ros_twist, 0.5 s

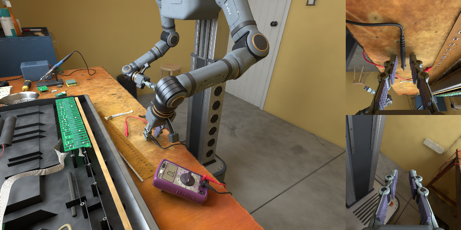R 159 -70 770, -45 86 -26, 78 52 35, 24. L 389 322 782, 1 -50 -87, 100 3 0, 26. Camera 634 858 1178, -46 -75 -48, -86 51 2

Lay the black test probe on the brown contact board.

right_twist: {linear: {x: 0.000, y: 0.000, z: 0.000}, angular: {x: 0.00, y: 0.00, z: 0.00}}
right_gripper: {position: 0.024}
left_twist: {linear: {x: 0.000, y: 0.000, z: 0.000}, angular: {x: -0.01, y: 0.00, z: 0.00}}
left_gripper: {position: 0.000}
